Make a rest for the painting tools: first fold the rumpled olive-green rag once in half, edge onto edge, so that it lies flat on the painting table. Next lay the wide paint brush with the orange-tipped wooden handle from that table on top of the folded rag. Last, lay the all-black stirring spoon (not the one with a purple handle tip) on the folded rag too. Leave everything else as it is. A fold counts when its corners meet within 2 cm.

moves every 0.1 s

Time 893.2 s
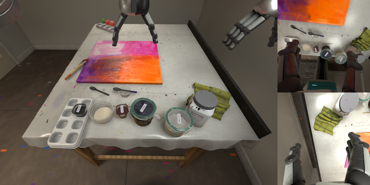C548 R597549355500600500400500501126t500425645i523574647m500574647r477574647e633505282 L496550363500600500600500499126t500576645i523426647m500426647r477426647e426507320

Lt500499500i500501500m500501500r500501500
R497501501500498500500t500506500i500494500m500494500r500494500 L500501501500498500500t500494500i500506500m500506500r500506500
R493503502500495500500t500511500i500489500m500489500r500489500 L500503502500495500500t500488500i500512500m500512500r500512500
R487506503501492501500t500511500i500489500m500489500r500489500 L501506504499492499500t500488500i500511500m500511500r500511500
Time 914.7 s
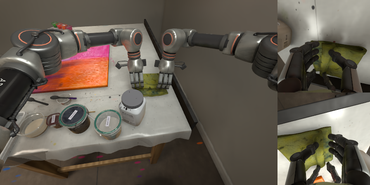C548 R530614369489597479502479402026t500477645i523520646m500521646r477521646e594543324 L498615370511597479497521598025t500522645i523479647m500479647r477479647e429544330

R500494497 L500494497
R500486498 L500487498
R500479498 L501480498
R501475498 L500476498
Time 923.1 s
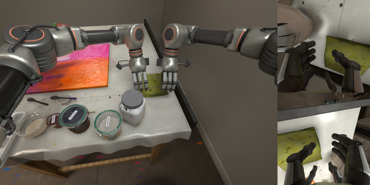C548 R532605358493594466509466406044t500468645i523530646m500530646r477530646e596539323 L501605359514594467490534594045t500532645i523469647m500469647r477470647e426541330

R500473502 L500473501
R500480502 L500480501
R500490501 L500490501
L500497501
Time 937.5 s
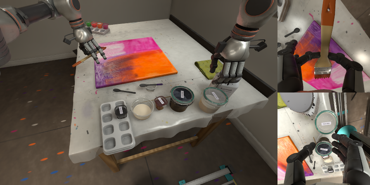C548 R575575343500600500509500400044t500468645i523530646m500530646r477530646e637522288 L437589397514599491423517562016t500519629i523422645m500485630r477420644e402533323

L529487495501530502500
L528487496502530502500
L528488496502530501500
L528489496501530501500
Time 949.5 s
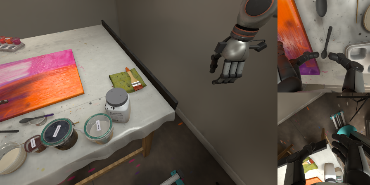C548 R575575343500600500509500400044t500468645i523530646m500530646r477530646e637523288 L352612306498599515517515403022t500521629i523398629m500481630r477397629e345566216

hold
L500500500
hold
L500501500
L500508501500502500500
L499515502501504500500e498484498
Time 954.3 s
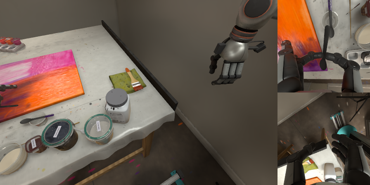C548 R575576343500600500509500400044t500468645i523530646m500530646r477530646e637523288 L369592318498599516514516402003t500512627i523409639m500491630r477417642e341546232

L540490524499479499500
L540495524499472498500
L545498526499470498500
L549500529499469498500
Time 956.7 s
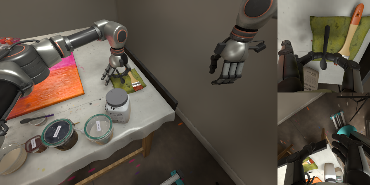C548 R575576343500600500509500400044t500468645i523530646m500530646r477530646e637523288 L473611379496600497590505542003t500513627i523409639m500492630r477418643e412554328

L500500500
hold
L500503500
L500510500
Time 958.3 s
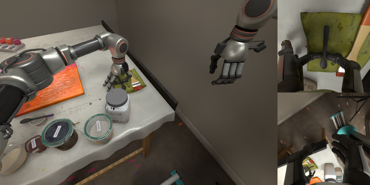C548 R575576343500600500509500400044t500468645i523530646m500530646r477530646e637523288 L473623379496600498591505542006t500514628i523409639m500490630r477418643e412560327

Lt500506501i500494495m500492501r500490494
Lt500504501i500491493m500493500r500487491
Li500492494m500495500r500487491
Lt500502501r500489491
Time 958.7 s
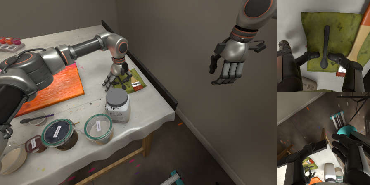C548 R575576343500600500509500400044t500468645i523530646m500530646r477530646e637523288 L473623379496600498591505542018t500518628i523403634m500483630r477407636e412560327

Li500496496r500492494
Li500496496
Lr500497498
hold
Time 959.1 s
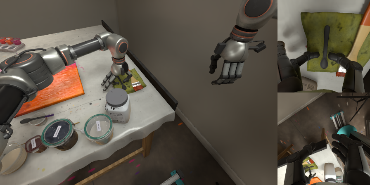C548 R575576343500600500509500400044t500468645i523530646m500530646r477530646e637523288 L473623379496600498591505542020t500520629i523399630m500482631r477398630e412560327

Lr500499499
hold
hold
L500493500
L500484500
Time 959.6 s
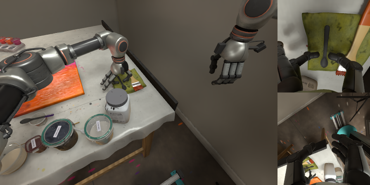C549 R575576343500600500509500400044t500468645i523530646m500530646r477530646e638523288 L473621379496600498591505542020t500520629i523398629m500482631r477397629e412560327

L500476499
L499472499500500501500
L496471499
L493471497
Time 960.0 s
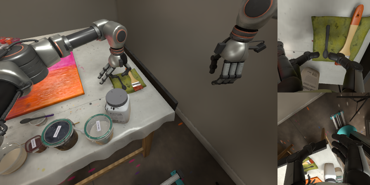C548 R575576343500600500509500400044t500468645i523530646m500530646r477530646e637523288 L472609379495600498591505542020t500520629i523398629m500482631r477397629e411554327

L488469494
L482466492
L478464490
L476463489
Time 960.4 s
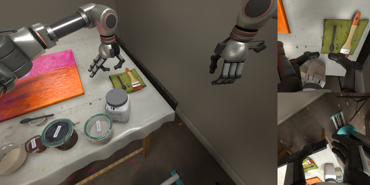C548 R575576343500600500509500400044t500468645i523530646m500530646r477530646e638523288 L464593375495600498591505542020t500520629i523398629m500482631r477397629e404546325

L477465489
L480469490e482482491
L485477493e487479492
L490486496e493484495
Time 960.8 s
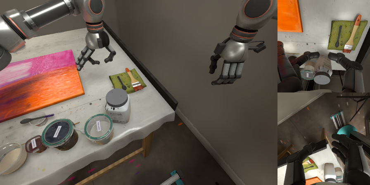C548 R575576343500600500509500400044t500468645i523530646m500530646r477530646e638523288 L456581371495600498591505542020t500520629i523398629m500482631r477397629e396538321

L496493498e496494497
hold
hold
hold
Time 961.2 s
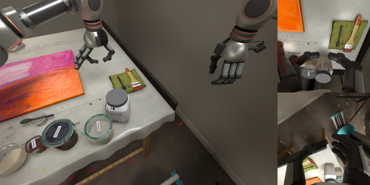C548 R575576343500600500509500400044t500468645i523530646m500530646r477530646e638523288 L455581371495600498591505542020t500520629i523398629m500482631r477397629e395537320

L500500500
hold
hold
hold
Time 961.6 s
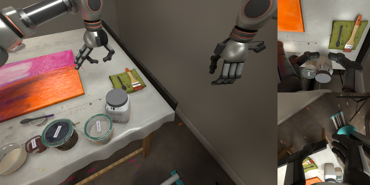C548 R575576343500600500509500400044t500468645i523530646m500530646r477530646e638523288 L455581371495600498591506542020t500520629i523398629m500482631r477397629e395537321

done
